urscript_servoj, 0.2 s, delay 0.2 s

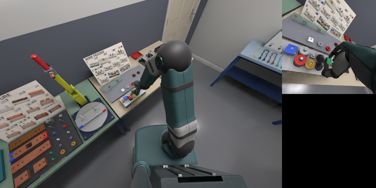R joints -22 29 129 -14 4, 500 193 109, -2 4 -100, 95 32 0, 16, tips 18 26 109, 17 70 112, 7 44 74. Torso joints 716. Base. Head -2 57. Camera 10 171 804, 54 -1 -84, -3 -100 0
servoj([-0.3780, 0.4984, 2.2474, -0.2481, 0.0653])
rq_move(212)
set_thumb([0.018, 0.026, 0.109])
set_index([0.017, 0.070, 0.112])
set_middle([0.007, 0.044, 0.074])
set_torso([0.716])
set_base([0.000, 0.000, 0.0000])
set_head([-0.0270, 0.9995])

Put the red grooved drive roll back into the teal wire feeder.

rq_move(70)
set_thumb([0.016, -0.011, 0.123])
set_index([0.015, 0.106, 0.124])
set_middle([0.007, 0.044, 0.073])
set_base([0.000, 0.000, -0.0003])
